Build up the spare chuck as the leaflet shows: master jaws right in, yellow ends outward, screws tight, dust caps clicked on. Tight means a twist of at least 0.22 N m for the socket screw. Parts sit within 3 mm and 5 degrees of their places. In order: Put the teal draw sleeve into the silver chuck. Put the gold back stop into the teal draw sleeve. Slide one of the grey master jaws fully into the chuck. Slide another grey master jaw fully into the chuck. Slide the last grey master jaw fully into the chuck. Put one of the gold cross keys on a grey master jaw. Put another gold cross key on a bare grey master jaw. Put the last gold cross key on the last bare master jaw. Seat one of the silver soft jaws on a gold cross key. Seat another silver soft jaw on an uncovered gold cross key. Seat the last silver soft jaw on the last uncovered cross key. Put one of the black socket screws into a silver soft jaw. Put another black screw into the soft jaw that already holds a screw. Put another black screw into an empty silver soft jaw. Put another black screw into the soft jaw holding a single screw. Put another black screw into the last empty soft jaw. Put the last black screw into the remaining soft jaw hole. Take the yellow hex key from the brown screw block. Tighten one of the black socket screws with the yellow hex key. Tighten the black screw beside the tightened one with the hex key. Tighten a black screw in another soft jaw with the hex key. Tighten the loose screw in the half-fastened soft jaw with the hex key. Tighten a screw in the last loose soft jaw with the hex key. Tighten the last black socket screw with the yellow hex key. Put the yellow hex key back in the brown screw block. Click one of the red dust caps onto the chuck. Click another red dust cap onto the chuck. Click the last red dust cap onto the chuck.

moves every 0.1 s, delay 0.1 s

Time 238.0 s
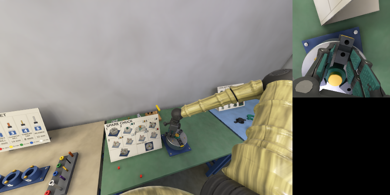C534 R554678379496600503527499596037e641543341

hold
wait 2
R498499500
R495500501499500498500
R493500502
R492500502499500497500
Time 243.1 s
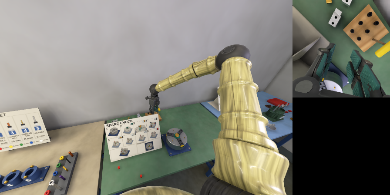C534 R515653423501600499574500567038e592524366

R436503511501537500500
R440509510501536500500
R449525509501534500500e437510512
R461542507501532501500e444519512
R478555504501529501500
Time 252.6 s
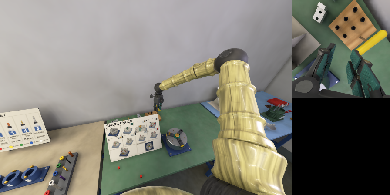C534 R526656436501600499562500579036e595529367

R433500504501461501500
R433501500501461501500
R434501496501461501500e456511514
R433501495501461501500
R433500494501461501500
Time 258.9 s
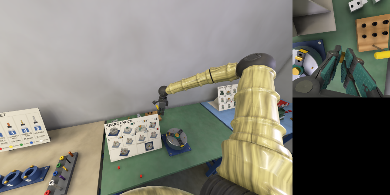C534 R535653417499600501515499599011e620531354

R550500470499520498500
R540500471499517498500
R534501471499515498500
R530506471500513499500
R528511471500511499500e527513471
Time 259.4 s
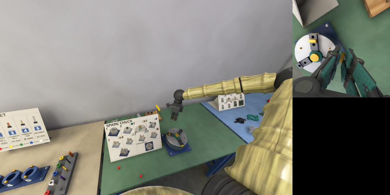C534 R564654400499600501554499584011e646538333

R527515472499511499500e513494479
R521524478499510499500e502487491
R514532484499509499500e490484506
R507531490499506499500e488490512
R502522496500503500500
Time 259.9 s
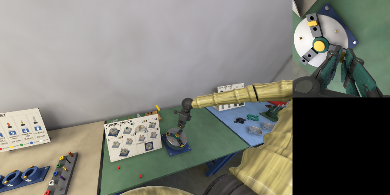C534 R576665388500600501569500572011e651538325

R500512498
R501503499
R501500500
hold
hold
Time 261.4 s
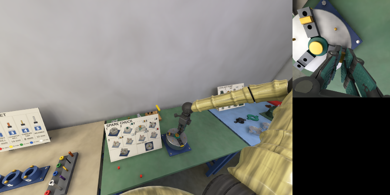C534 R577672387500600501571500570011e650538328

R500504500501500500500
R500504500
R499505499
R499505499
R499504500
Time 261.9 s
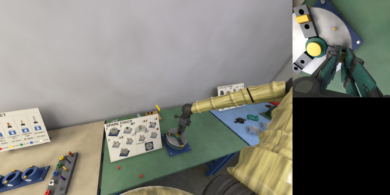C534 R577674387500600501571499570011e650540329

hold
R500499499
hold
R499499500
hold
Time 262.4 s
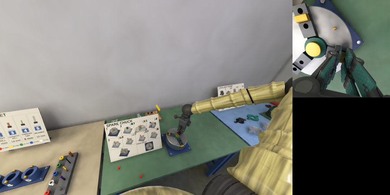C534 R577675387500600501571499570011e650541329

hold
hold
R499500499500500500525
hold
hold
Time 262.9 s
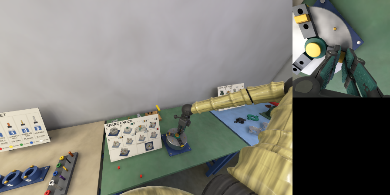C534 R577675387500600501571499570023e650541329

R500499500
hold
R499491500
R498481501500499500500
R490472509499496499500
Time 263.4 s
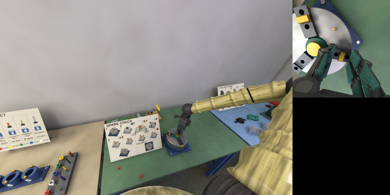C534 R577673387500600501571499571036e650540328

R479469520498492498500
R472478528498489498500
R471490529498488498500
R472496528499489498500
R468497530499487498500
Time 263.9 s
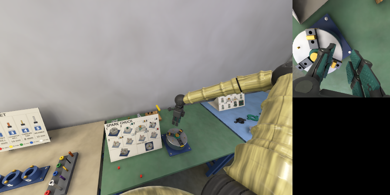C534 R567662397503600499560500580036e640533337

R461498533499484497500
R454499535499481497500
R447500534499478496500
R444500530499476495500
R441500525499475495500
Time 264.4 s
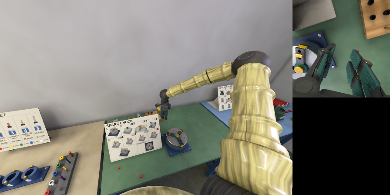C534 R541661417511599497527499596036e613529358

R439499522500474495500
R438499520501474495500
R437500519501473495500
R437500518502473494500
R437500518503473495500
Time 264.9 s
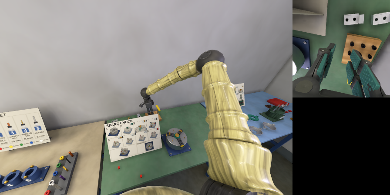C534 R508661428522598504478501598036e578531373

R437499518503474495500
R438499518503475495500e442506506
R438499519504475496500e444508504
R438502520504476497500e447511502
R439506521505478497500e449516501
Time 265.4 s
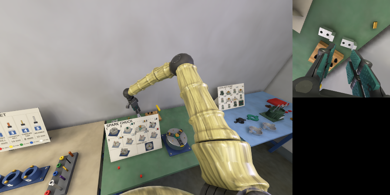C534 R477661437525595518440501580036e546535378

R446516521505480497500
R460532521504482498500
R477544519504484499500
R493546515504487499500
R501539510503491500500
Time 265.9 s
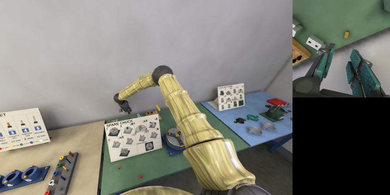C534 R452677448521592533414501552036e524550380

R503529505
R502517502
R501508500
R501501500501499500500
hold
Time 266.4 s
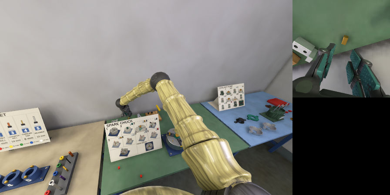C534 R452688450519591536412500547036e521560381

hold
R500500500
hold
R501501501
hold
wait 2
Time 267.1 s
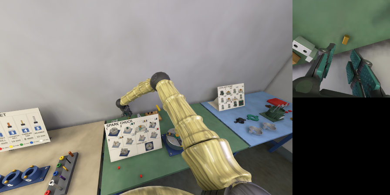C534 R452688451519591536411500546036e521560381

R499509498500501500500
R497518496500502500500
R497522497
R499518500
R501511499
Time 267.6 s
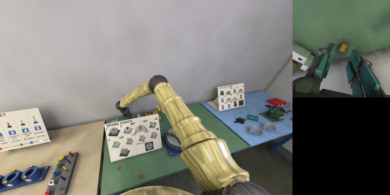C534 R452695450520591536412500548036e519565381

hold
R500499500
hold
R500500500500500500464
hold
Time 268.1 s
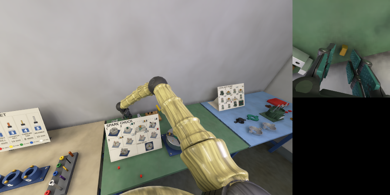C534 R452697450519591536412500548036e518567381

R500499500
hold
hold
hold
R500497500
R500488500
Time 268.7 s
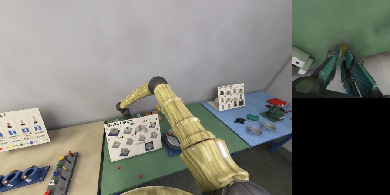C534 R452697450519591536412500548011e518567381

R500477499500501500500
R502462498500503500500
R505450497500504500500e511463497
R512441496500505500500e517454495
R520439493499506499500
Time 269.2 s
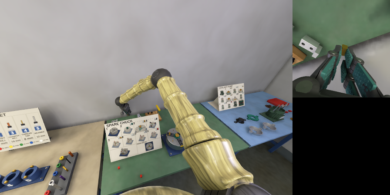C534 R453679449520591536414499551011e522555380

R530442490499507499500
R538448487499508499500
R547457485499508500500
R554466482499509500500
R559477480499510499500
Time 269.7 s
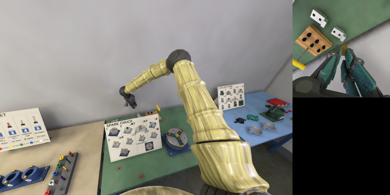C534 R473651443525591533422499562011e541531376

R562485479499510499500
R563492479499510499500
R564496478500510499500
R563499476500510499500
R562500474499510499500
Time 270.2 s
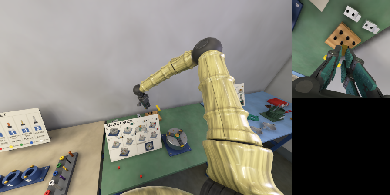C534 R507646431530591528434499575011e568518369

R561500472499510499500
R560500469499511499500
R558500464500511499500
R555500460500510499500
R551499456499510499500
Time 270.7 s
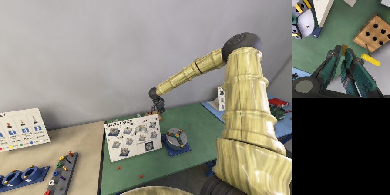C534 R536646417534591522447499585011e595514359

R547499452499510499500
R540500447499509499500
R534501442499509499500
R530504440499508499500
R527509440499508499500
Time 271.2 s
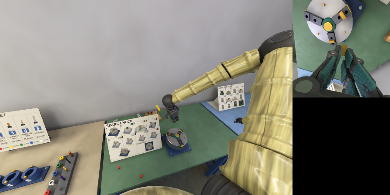C534 R561646387537591516463499593011e618512344

R523521444500507499500
R520532451500506499500e514518500
R514539466499505499500e507526512
R508540482499504499500e500529520
R503533492499503500500
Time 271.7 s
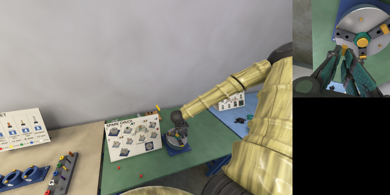C534 R571661363540591512474499596011e628519340

R500522497
R499510499
hold
hold
hold
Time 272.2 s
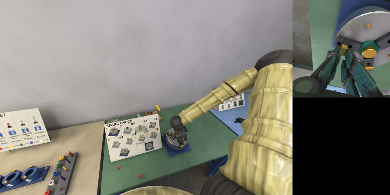C534 R572669362540591510475500597011e627526346

hold
hold
R499499499
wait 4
R499502500
R499503500
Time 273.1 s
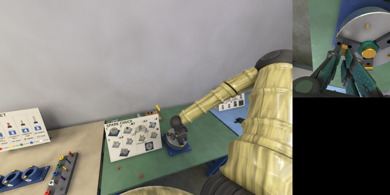C534 R572669362540591510475500597011e627526346

R499503500
R500504500
R500505500
R499505500
R499505500
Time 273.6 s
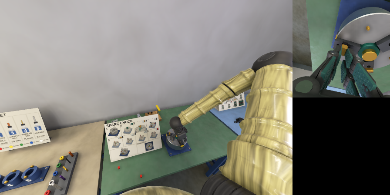C534 R572672362540591510475500597011e626528348

R500504499
hold
hold
hold
hold
R500500500500500500540
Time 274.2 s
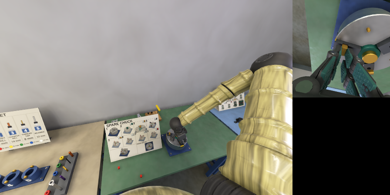C534 R572673362540591511475499597011e626529349

R500500500500500500540
R500500500500500500540
R499501500500500500530
hold
hold
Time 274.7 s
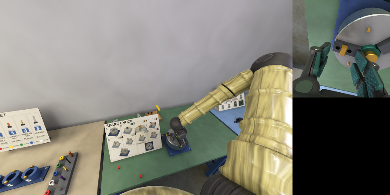C534 R572673362539591511475499597056e626529348

R500494499
R500484500
R498471502500502500500
R496458505500505501500e501465477
R494451511499509502500
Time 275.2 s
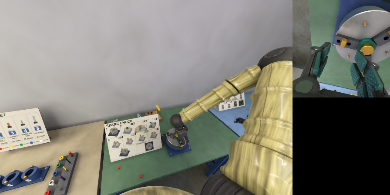C534 R571665363539592510477499597056e627524344

R489448523499512503500
R484453536499514504500
R479465549499515505500
R475479557500516505500e485502516
R472490560500518505500
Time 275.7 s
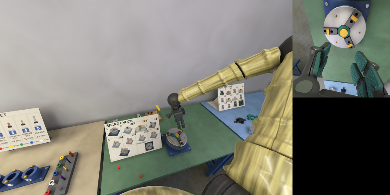C534 R563641381533594500501500600056e626510336

R469497560501519506500
R464500557502519507500
R458500552502519507500
R451500546503520506500
R445501539504520506500
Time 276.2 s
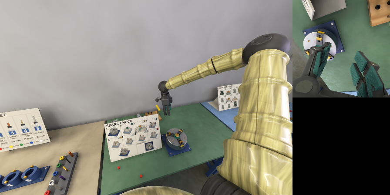C534 R544639410521597491536501593056e611514351

R440501530504519506500
R437503522505519506500
R436510516505519506500
R440522512505518505500
R450538510505517505500e456515520
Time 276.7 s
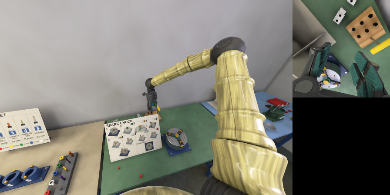C534 R512643424509599493566500575056e587518364

R461551507504516505500e460521520
R474559505504514504500e468527519
R485560502504512503500e474529517
R493555501504510503500e480526513
R497544500503506502500
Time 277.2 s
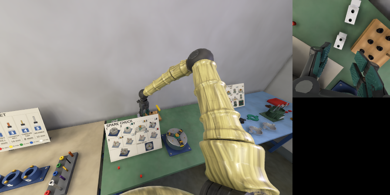C534 R496671427502600498584500555056e566529375

R499531499502503501500
R500520499
R500509499
hold
hold
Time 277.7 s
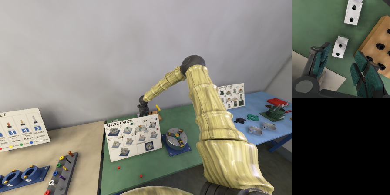C534 R496683427500600500586500551056e561537378

hold
R497509499
R495519498500501500500
R496526498
R498526499
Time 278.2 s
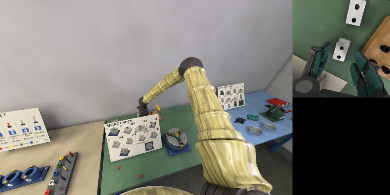C534 R495687427500600500586500551056e559540379

R500523500
R500519500
R500512499
hold
hold
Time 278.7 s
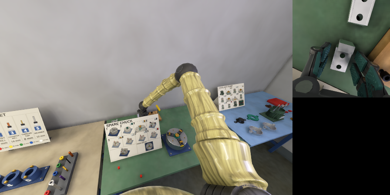C534 R494698427500600500586500551056e556548381

hold
R500499500500500500460
R500500500500500500460
R500500500500500500460
R500499499500500500460
